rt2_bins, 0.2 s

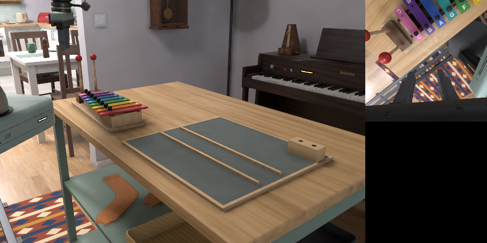R 35 423 1052, -6 2 -100, 27 -96 -3, 36. Base. Camera 776 -671 1186, -24 91 -32, 97 26 0

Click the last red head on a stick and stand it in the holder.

0 128 104 132 128 128 128 92 128 128 128
